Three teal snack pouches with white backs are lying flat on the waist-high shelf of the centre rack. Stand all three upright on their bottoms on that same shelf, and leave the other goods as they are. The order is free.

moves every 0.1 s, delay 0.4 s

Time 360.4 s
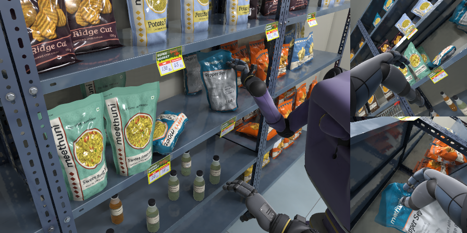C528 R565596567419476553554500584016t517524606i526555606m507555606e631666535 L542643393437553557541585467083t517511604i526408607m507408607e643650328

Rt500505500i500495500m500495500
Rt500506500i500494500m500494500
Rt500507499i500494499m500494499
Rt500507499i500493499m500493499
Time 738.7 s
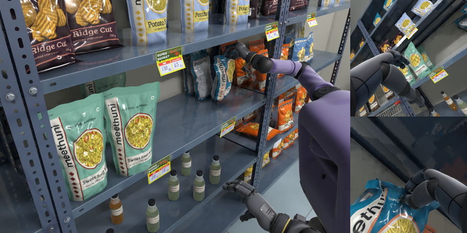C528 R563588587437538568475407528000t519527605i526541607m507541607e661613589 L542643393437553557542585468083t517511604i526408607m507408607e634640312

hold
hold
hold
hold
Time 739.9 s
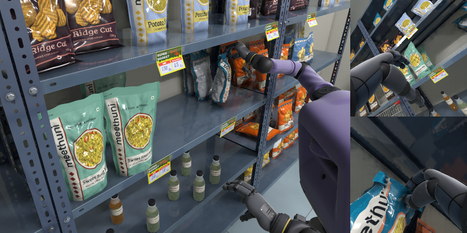C528 R563588587437538568475407528000t517529604i526541608m507542608e661613589 L542643393437553557542585468083t517511604i526408607m507408607e634640312

hold
hold
hold
hold
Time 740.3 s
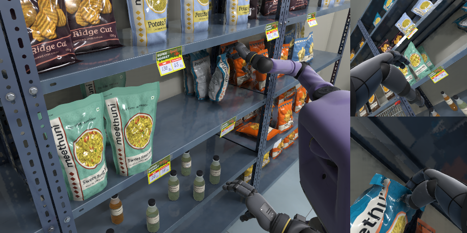C528 R563588587437538568475407528000t518529605i526541607m507541607e661613589 L542643394437553557542585468083t517511604i526408607m507408607e634640312

hold
hold
hold
hold
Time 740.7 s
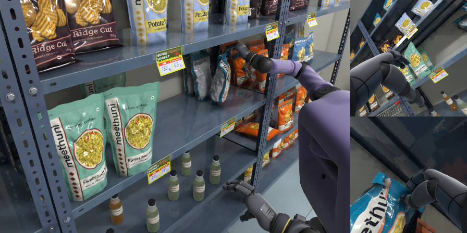C528 R563588587437538568475407528000t518529605i526541607m507541607e661613589 L542643393437553557542585468083t517511604i526408607m507408607e634640312

hold
hold
hold
hold
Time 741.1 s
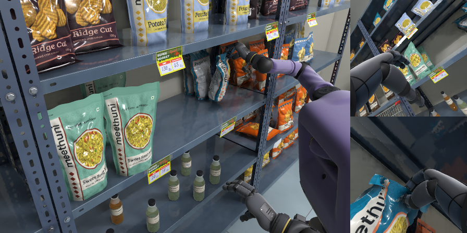C528 R563588587437538568475407528000t518528605i526540607m507540607e661613589 L542643393437553557542585468083t517511604i526408607m507408607e634640312

hold
hold
hold
hold
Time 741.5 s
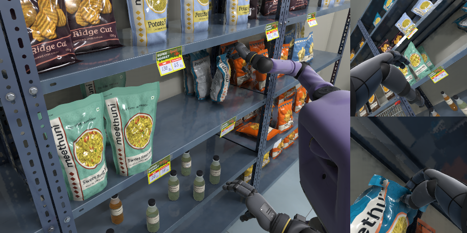C528 R563588587437538568475407528000t518528605i526539606m507539606e661613589 L542643393437553557542585468083t517511604i526408607m507408607e634640312

hold
hold
hold
hold
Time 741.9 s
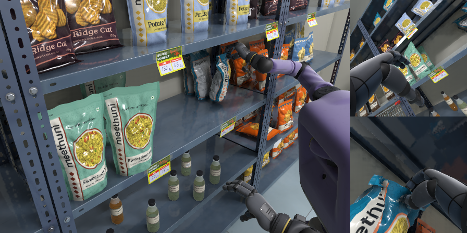C528 R563588587437538568475407528000t518527605i526539606m507539606e661613589 L542643393437553557542585468083t517511604i526408607m507408607e634640312

hold
hold
hold
Ri500484489
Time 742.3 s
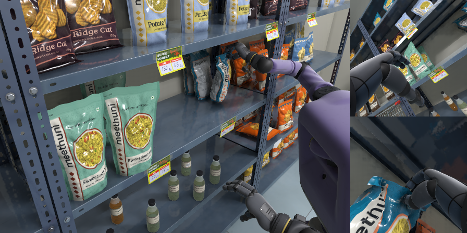C528 R563588587437538568475407528000t518527605i526539606m507540606e661613589 L542643393437553557542585468083t517511604i526408607m507408607e634640312

hold
hold
hold
hold
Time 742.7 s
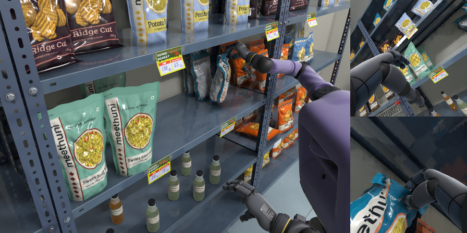C528 R563588587437538568475407528000t516527605i526539606m507539606e661613589 L542643393437553557542585468083t517511604i526408607m507408607e634640312

hold
hold
hold
hold
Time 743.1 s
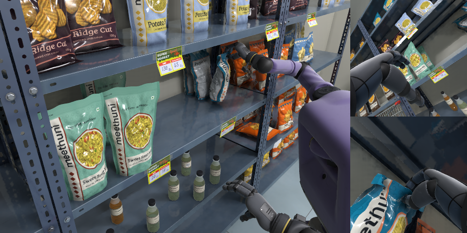C528 R563588587437538568475407528000t517527605i526540607m507540607e661613589 L542643394437553557542585468083t517511604i526408607m507408607e634640312

hold
hold
hold
hold
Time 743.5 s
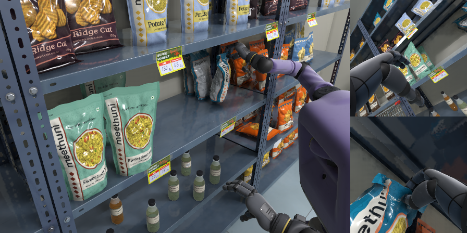C528 R563588587437538568475407528000t517528605i526540607m507540607e661613589 L542643393437553557542585468083t517511604i526408607m507408607e634640312

R501498499499500501500
R501498499498501502500
R501497499497502503500
R501497499497502504500
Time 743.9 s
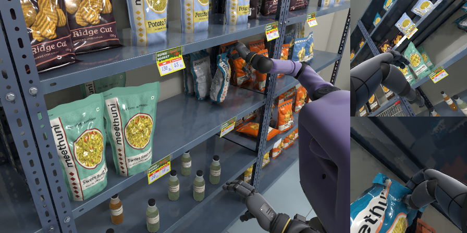C528 R563588587437538568475407528000t518528605i526540607m507540607e661613589 L542643393437553557542585468083t517511604i526408607m507408607e634640312

R502497500496503505500
R502497500496503505500
R501497499495503506500
R501498499495504506500
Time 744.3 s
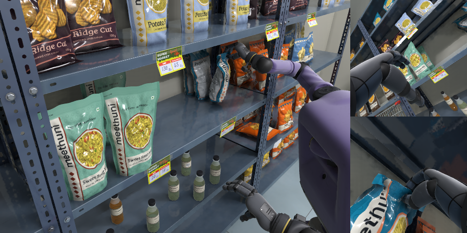C528 R563588587437538568477408531000t518528605i526541607m507541607e660614589 L542643393437553557542585468083t517511604i526408607m507408607e634640312

R501497500495504506500
R501497500495504507500
R501497500494504507500
R501498500494504507500
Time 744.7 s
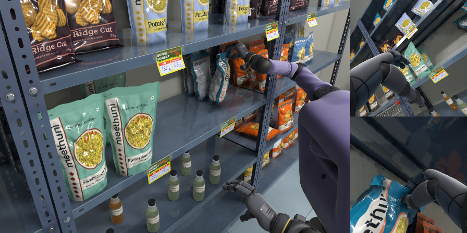C528 R563588587437538568485409538000t518528605i526541607m507541607e656615589 L542643394437553557542585468083t517511604i526408607m507408607e634640312

R501497500495504507500
R501498499496504507500
R501498499496504507500
R500498500496504507500
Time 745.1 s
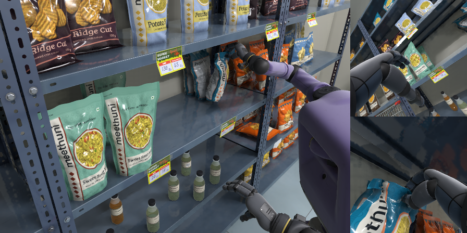C528 R563588587438538568496411546000t517529605i526540607m507540607e651617589 L542643393437553557542585468083t517511604i526408607m507408607e634640312

R500497500496503506500
R501497500497503505500
R501497500498503505500
R500498500498502504500
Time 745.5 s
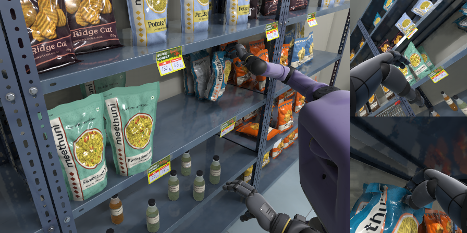C528 R563588587438537569508415552000t516528605i526541607m507541607e646619588 L542643393437553557542585468083t517511604i526408607m507408607e634640312

R500498500
R500498501499501502500
R500498501
R499498502500501501500
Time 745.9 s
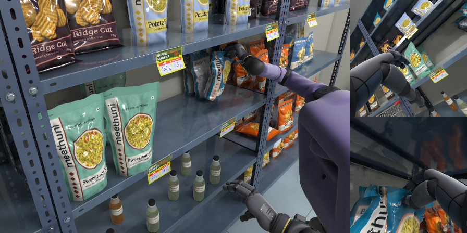C528 R562587588438535570517419556000t516527605i526540607m507540607e641621587 L542643393437553557542585468083t517511604i526408607m507408607e634640312

R498498502
R498499502
R498500502500500501500
R499499502
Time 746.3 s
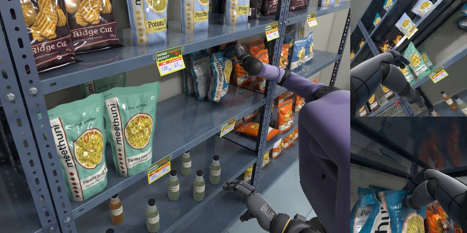C528 R562588588439535571520420557000t514526605i526540606m507540606e640621587 L542643393437553557542585468083t517511604i526408607m507408607e634640312

R500499502
R501500501t507528489
R501502500t507527489
R501503500499500500500
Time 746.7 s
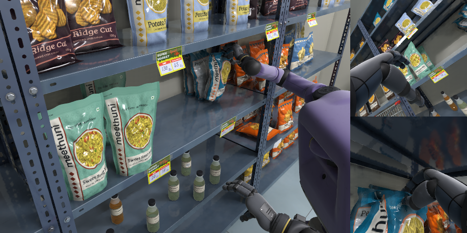C528 R560588590439535571521420557000t513525605i526539606m507539606e639622587 L542643393437553557542585468083t517511604i526408607m507408607e634640312

R501504500
R501504500
R501504499
R502503499499500500500
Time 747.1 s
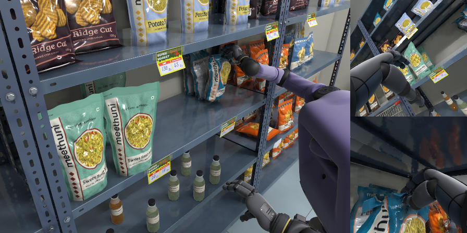C528 R560589591439535571521421557000t513528605i526540607m507540607e640622587 L542643393437553557542585468083t517511604i526408607m507408607e634640312

R501502499i500481487
R501500500
Rt504521491
hold
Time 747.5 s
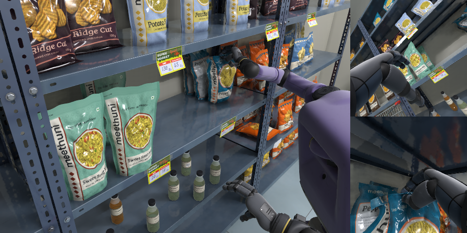C528 R559592591439536571521421558000t516530604i526541607m507541608e640622587 L542643393437553557542585468083t517511604i526408607m507408607e634640312

hold
hold
hold
hold
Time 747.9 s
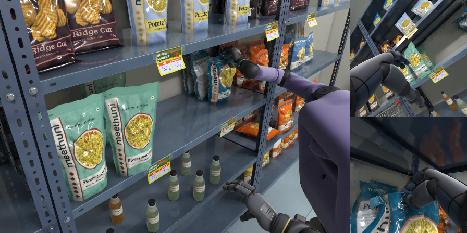C528 R559593591439536570521422559000t516532603i526543608m507543608e641622587 L542643393437553557542585468083t517511604i526408607m507408607e634640312

hold
hold
hold
hold
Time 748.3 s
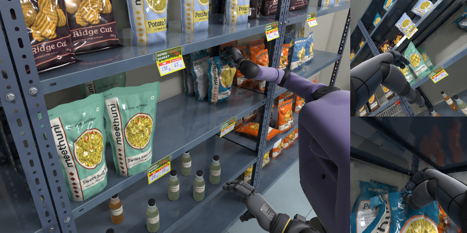C528 R559593591439537570521422559000t516533603i526543608m507543608e641622587 L542643393437553557542585468083t517511604i526408607m507408607e634640312

hold
hold
hold
Rt502521491
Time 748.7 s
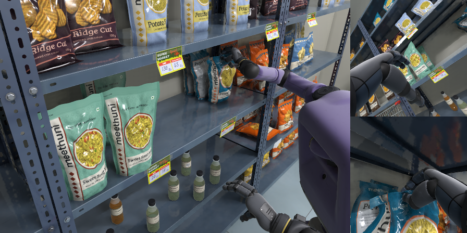C528 R559593591439537570521422559000t518532603i526544609m507544609e641622587 L542643393437553557542585468083t517511604i526408607m507408607e634640312

hold
hold
hold
hold
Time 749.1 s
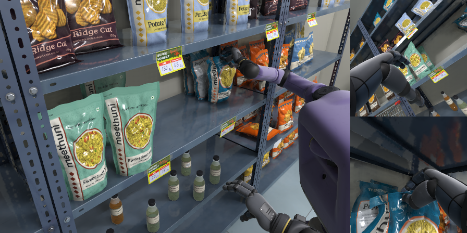C528 R559593591439537570521422559000t517531604i526543608m507543608e641622587 L542643393437553557542585468083t517511604i526408607m507408607e634640312

hold
Rt503525489
hold
hold
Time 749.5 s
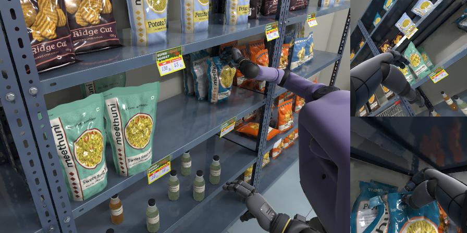C528 R559593591439537570521422559000t517528605i526541607m507541607e640622587 L542643393437553557542585468083t517511604i526408607m507408607e634640312

hold
hold
hold
hold
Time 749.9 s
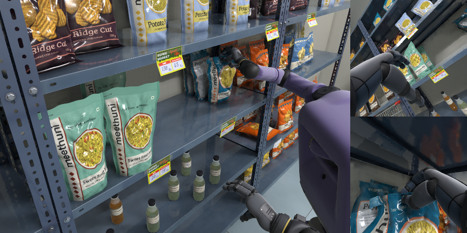C528 R559593591439537570521422559000t517527605i526540607m507540607e640622587 L542643393437553557542585468083t517511604i526408607m507408607e634640312

hold
Ri500484489
hold
hold
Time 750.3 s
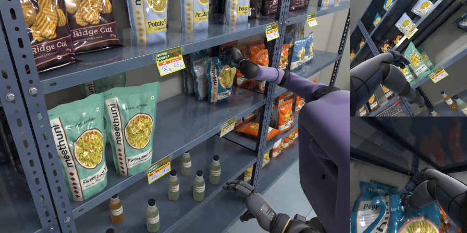C528 R559593591439537570521422559000t517527605i526540607m507540607e640622587 L542643393437553557542585468083t517511604i526408607m507408607e634640312

hold
hold
hold
hold
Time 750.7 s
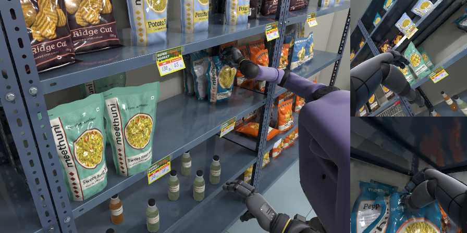C528 R559593591439536570521422559000t518527605i526539606m507539606e640622587 L542643393437553557542585468083t517511604i526408607m507408607e634640312

hold
hold
hold
hold
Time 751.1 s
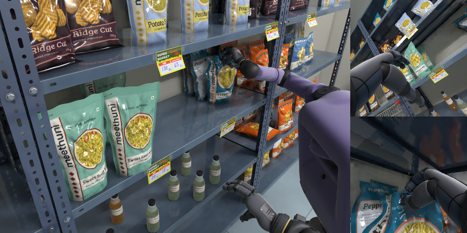C528 R559593591439537570520422559000t518527605i526539606m507539606e641622587 L542643393437553557542585468083t517511604i526408607m507408607e634640312

hold
hold
hold
hold
